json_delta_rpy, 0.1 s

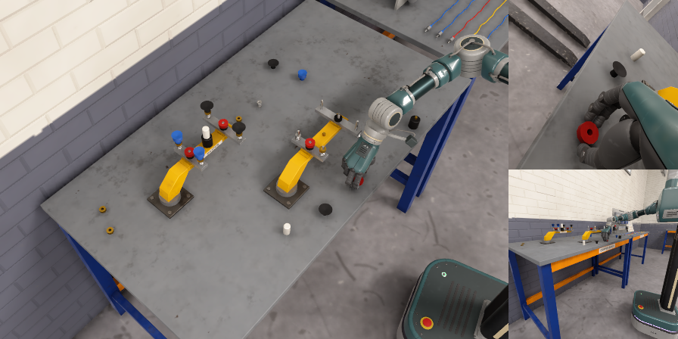R 517 68 875, 0 0 -100, 20 98 1, 29, tips 15 24 124, 24 69 125, 6 69 126, -10 40 66, -21 39 60. Base. Camera 361 972 2155, 29 -50 -82, -88 -48 -2

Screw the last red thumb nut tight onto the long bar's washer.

{"arm": {"grip": 0.11, "thumb": {"thumb_x": 0.0, "thumb_y": 1.2, "thumb_z": 0.0}, "index": {"index_x": 0.0, "index_y": -1.9, "index_z": 0.0}, "middle": {"middle_x": 0.0, "middle_y": -2.0, "middle_z": 0.0}}}
